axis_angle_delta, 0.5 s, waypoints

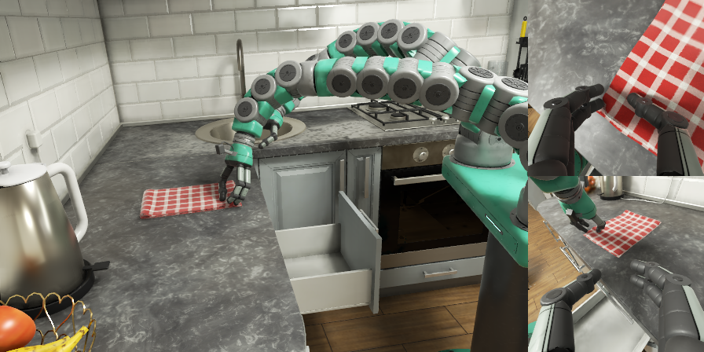R 770 -203 941, 42 78 -47, 88 -48 0, 40, tips 0 -29 146, 12 28 147, -12 28 147. L 816 69 872, 27 46 -85, 71 -69 -14, 32, tips 0 24 145, 12 -24 146, -12 -25 146. Camera 598 1085 1324, 11 -93 -36, -99 -9 -6

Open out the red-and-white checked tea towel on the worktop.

right position: 0.0 0.0 0.0; thumb: 0.0 0.0 0.0; index: 0.0 0.0 0.0; middle: 0.0 0.0 0.0
left position: 0.5 -0.3 0.0; rotation: 0.30 0.45 -0.84 3.5; gripper: 2.2; thumb: 0.0 -0.5 0.0; index: 0.0 0.4 0.0; middle: 0.0 0.4 0.0
